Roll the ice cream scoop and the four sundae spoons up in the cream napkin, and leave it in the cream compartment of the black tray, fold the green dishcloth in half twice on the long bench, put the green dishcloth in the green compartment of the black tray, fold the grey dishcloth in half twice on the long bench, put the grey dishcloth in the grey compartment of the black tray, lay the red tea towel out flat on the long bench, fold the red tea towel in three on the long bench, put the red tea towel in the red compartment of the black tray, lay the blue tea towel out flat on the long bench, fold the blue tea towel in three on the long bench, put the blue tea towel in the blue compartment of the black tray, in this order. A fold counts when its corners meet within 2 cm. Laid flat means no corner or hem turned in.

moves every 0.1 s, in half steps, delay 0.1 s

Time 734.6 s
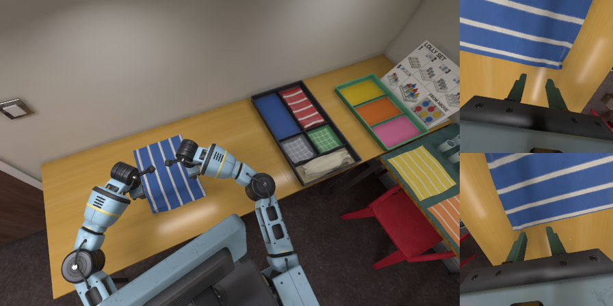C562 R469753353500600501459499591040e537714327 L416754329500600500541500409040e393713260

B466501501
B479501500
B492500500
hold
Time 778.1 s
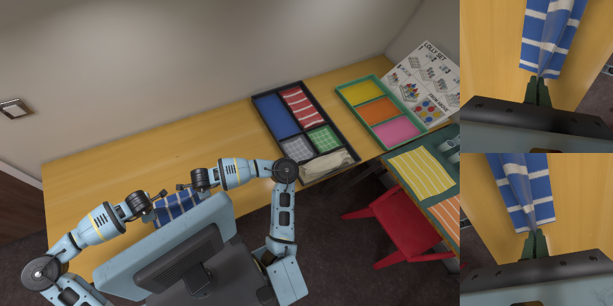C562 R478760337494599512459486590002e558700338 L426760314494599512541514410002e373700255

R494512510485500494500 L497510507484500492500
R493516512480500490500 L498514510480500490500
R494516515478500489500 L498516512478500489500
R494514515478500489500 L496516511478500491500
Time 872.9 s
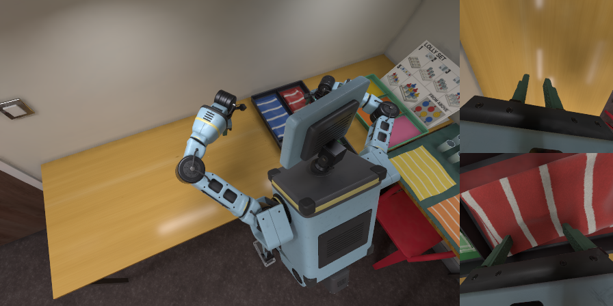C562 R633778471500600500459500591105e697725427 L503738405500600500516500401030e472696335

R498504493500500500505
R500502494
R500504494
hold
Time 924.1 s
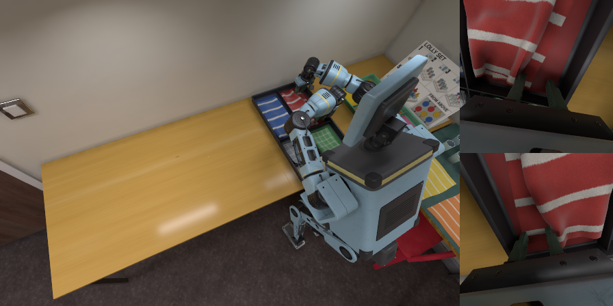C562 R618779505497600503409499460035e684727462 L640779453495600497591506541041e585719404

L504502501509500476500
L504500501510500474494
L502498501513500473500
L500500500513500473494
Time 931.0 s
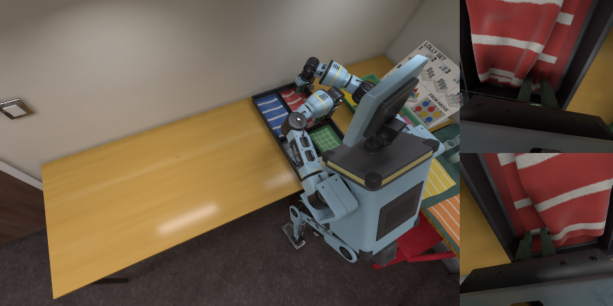C562 R618779505498600503408499460018e683727462 L640779453498600500591502541018e581720404

hold
R500508500500500500500
L498508499
hold
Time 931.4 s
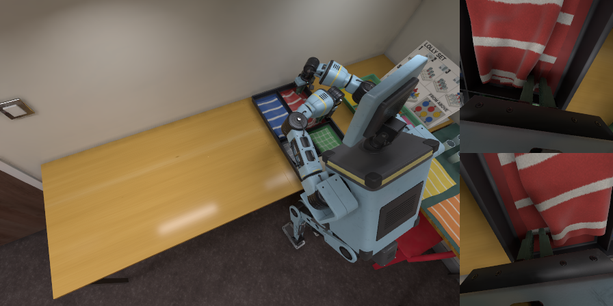C562 R618779505498600503409499459012e683727462 L640779453498600499591502541012e582720404

hold
L497506501
hold
hold
hold
R500506500
hold
R500508500
hold
hold
L500508500
hold
hold
L497506501
hold
hold
hold
hold
hold
hold
hold
L500508500
hold
hold
L497506501
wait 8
L499508502
hold
hold
L498506499
hold
hold
hold
hold
L499508502
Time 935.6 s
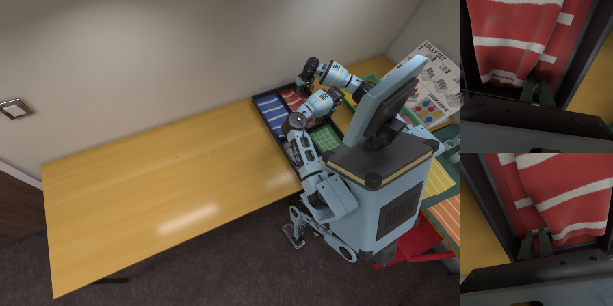C562 R618779505498600503409499459012e684727462 L640779453498600499591502541012e582720404

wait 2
L497506501
R499508502500500500496 L497506501500500500496
hold
R498506499
L500506500499500502497
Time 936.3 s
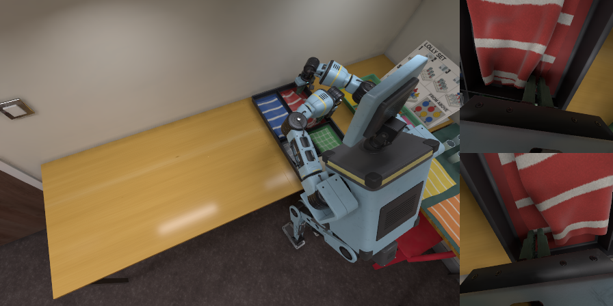C562 R618779505498600503409499459006e684727462 L640779453498600499591502541007e581720404

R498508499
L500508500500500500505
R498508499497500501497 L500506500500500500497
L500506500500500500497
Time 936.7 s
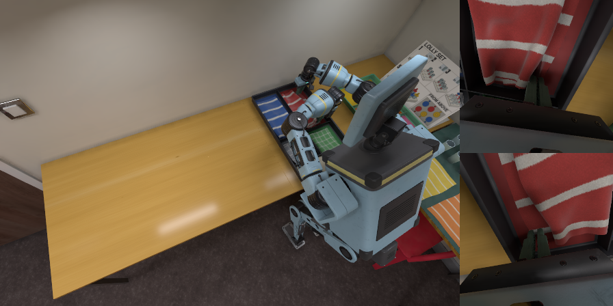C562 R618779505498600503409499459006e684727462 L640779453498600499591502541005e582720404

R497506501500500500500
hold
R500508500
R500508500
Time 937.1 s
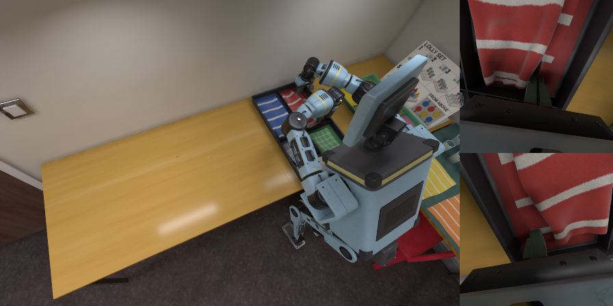C562 R618779505498600503409499460000e683727462 L640779453498600499591502541002e582720404

hold
L497508501
hold
L499506502
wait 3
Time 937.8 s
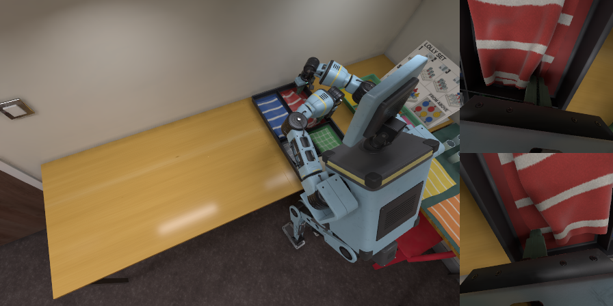C562 R618779505497600503409499460000e684727462 L640779453498600499591502541002e582720404

hold
R500506500
hold
R500508500
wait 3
L498508499
hold
L499506502
hold
hold
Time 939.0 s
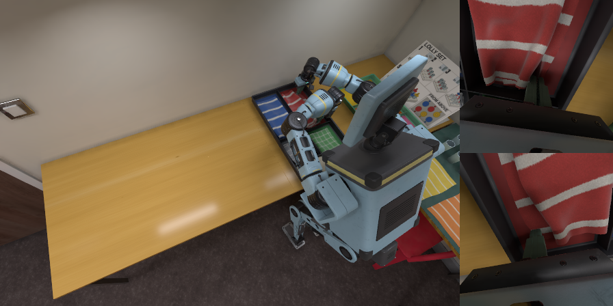C562 R618779505497600503409499460000e684727462 L640779453498600499591502541002e582720404

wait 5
L498508499
hold
L499506502
hold
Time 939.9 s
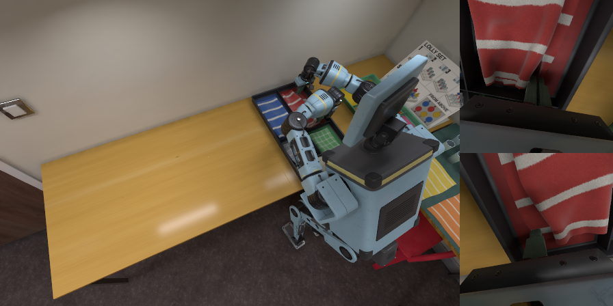C562 R618779505497600503409499460000e684727462 L640779453498600499591502541002e581720404

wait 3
L498508499
hold
L499506502
hold
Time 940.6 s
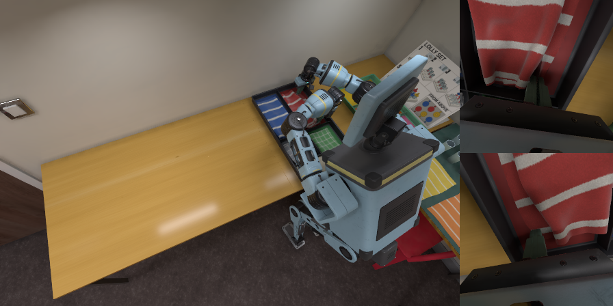C562 R618779505497600503409499460000e684727462 L640779453498600499591502541002e581720404

hold
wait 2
L498508499
hold
L498506499
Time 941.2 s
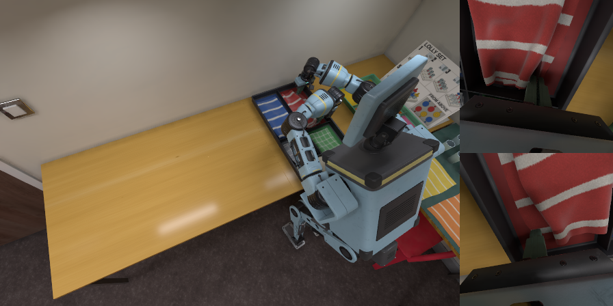C562 R618779505497600503409499460000e684727462 L640779453498600499591502541002e582720404

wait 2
L499506502
R499506502
hold
R500508500
hold
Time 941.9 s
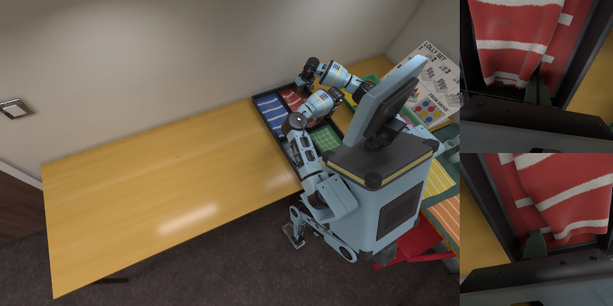C562 R618779505497600503409499460000e683727462 L640779453498600499591502541002e582720404

hold
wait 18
R499508502498498499508
hold
R498506499498500499507
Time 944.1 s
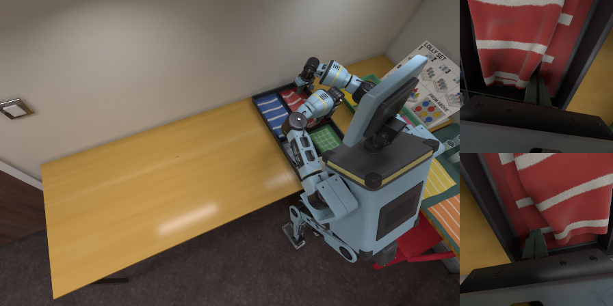C562 R618779505497600502409499459005e683727462 L640779453498600499591502541002e582720404

hold
R499508502500500500507
hold
R500506500498500499506
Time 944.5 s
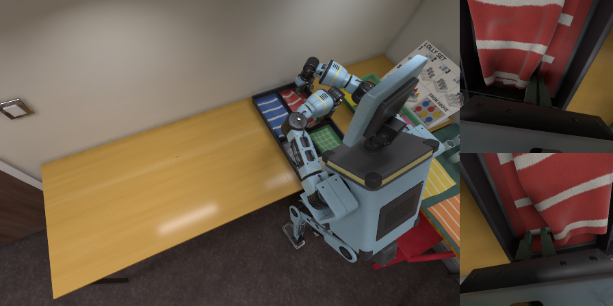C562 R617779505498600502409498459019e683727461 L640779453498600499591502541002e582720404

hold
R499508502498500499506 L498508499
hold
R500508500498500499506
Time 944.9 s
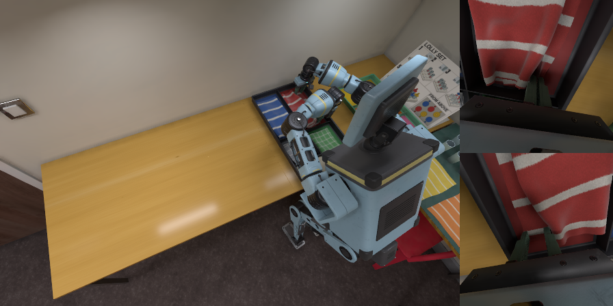C562 R617779505498600501409499459031e682727461 L640779453498600499591502541002e581720404

L499508502
hold
hold
R499508502499500497500
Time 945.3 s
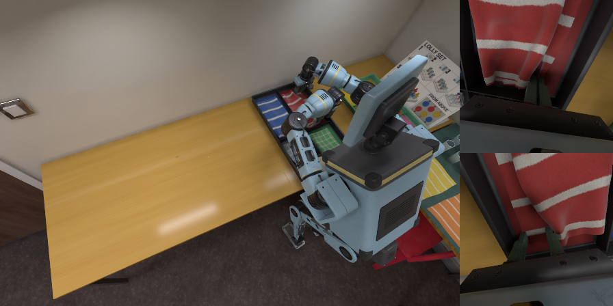C562 R617779505498600500409499459036e681727461 L640779453498600499591502541002e582720404

R499508502500500496500
hold
hold
hold
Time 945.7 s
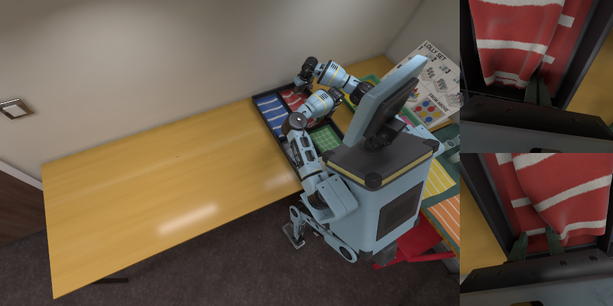C562 R617779505500600500409500459036e679727460 L640779453498600499591502541002e582720404

hold
hold
R500508500501500498500
R500508500501500498494
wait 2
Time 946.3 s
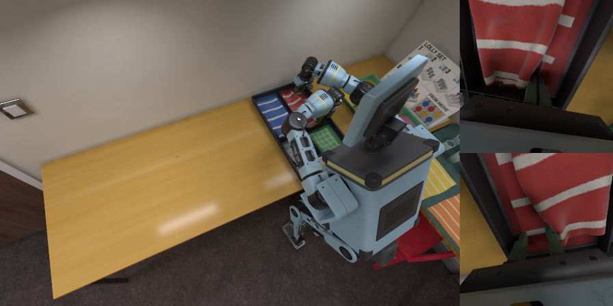C562 R617779505500600501409501459032e680727460 L640779453498600499591502541002e582720404

R501510503
R501510503500500500494
hold
hold
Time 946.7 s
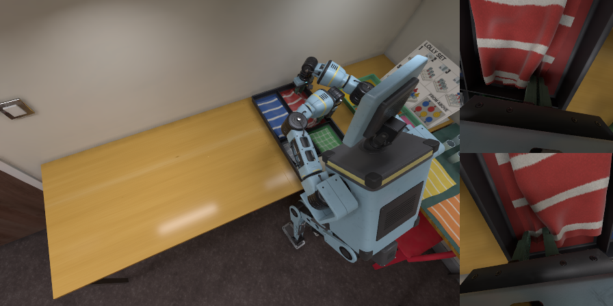C562 R617779505500600501409500459025e680727460 L640779453498600499591502541002e582720404

hold
R502508501499500497494
hold
hold
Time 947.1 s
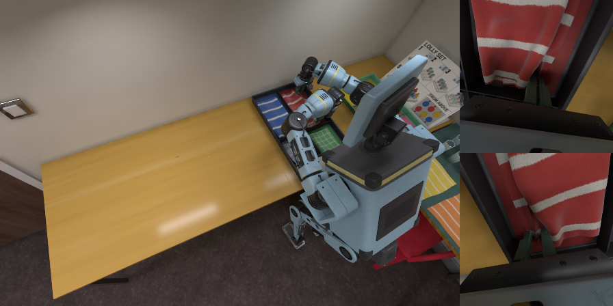C562 R617779505500600501409501459019e680727460 L640779453498600499591502541002e582720404

R500510500500500500500
hold
hold
hold
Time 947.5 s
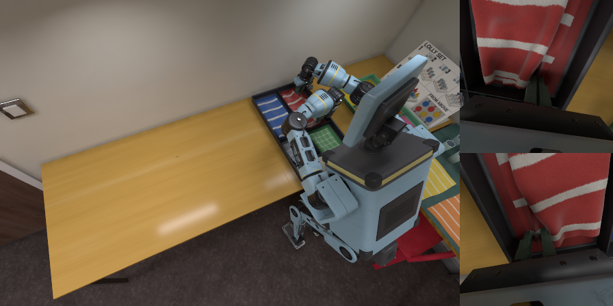C562 R617779505500600501409500459019e680727460 L640779453498600499591502541002e582720404

hold
hold
R502508501
hold
hold
R500510500
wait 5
R502508501
hold
hold
R499510502
hold
hold
hold
